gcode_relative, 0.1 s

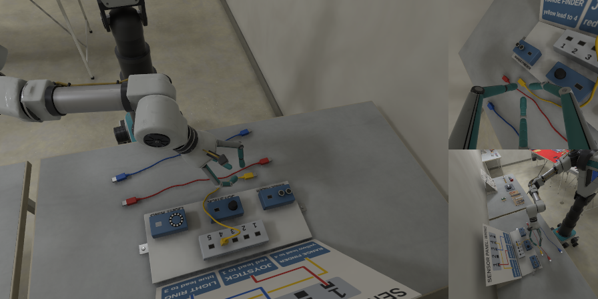R 579 144 879, 12 59 -80, 7 -81 -59, 30, tips 0 -21 199, 18 11 200, -18 11 199. Camera 849 -62 1503, -46 28 -84, 39 92 9

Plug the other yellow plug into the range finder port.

G91 G1 X-0.8 Y2.4 Z-6.6 A2.2 B1.7 C-2.1 S29.9
